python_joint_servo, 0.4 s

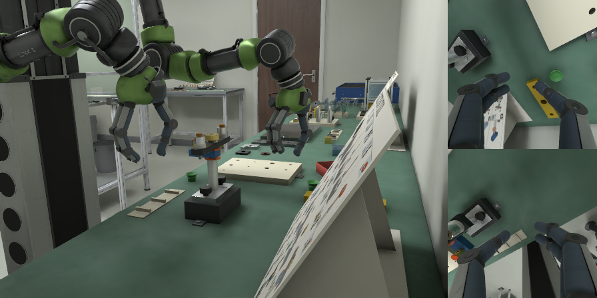R joints -3 -27 130 33 -80 123, 322 -150 163, 0 0 -100, -49 -87 0, 40, tips 0 -29 145, 12 28 147, -12 28 147. L joints -9 4 96 -19 -81 -116, 517 144 115, -4 -28 -96, 61 76 -25, 41, tips 0 30 146, 12 -29 147, -12 -29 147. Torso joints 816. Base. Camera 711 -693 313, -39 89 -23, 92 39 -3
right.servo_j([-0.047, -0.473, 2.270, 0.583, -1.403, 2.152])
right.gripper.move(0.040)
right.move_thumb(0.000, -0.029, 0.145)
right.move_index(0.012, 0.028, 0.147)
right.move_middle(-0.012, 0.028, 0.147)
left.servo_j([-0.165, 0.071, 1.670, -0.336, -1.418, -2.017])
left.gripper.move(0.041)
left.move_thumb(0.000, 0.030, 0.146)
left.move_index(0.012, -0.029, 0.147)
left.move_middle(-0.012, -0.029, 0.147)
torso.move(0.816)
base.move(0.000, 0.000, 0.000)

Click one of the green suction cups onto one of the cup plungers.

right.servo_j([-0.045, -0.475, 2.271, 0.585, -1.404, 2.154])
left.servo_j([-0.183, 0.242, 1.248, -0.636, -1.291, -1.798])
left.move_middle(-0.012, -0.029, 0.146)
